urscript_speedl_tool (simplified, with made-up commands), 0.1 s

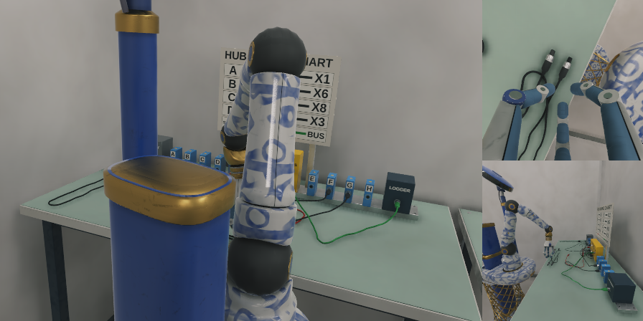R 59 480 908, 23 97 -12, -46 0 -89, 28, tips 0 -22 147, 19 11 147, -19 11 147. Base. Camera 545, 2 31 95, 100 -6 0

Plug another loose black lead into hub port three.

speedl(in_tool([0.027, -0.002, 0.053, 0.05, 0.00, -0.21]), a=5)
rq_move(204)
set_thumb([0.000, 0.000, 0.000])
set_index([0.000, 0.000, 0.000])
set_middle([0.000, 0.000, 0.000])
set_base([0.000, 0.000, 0.00])
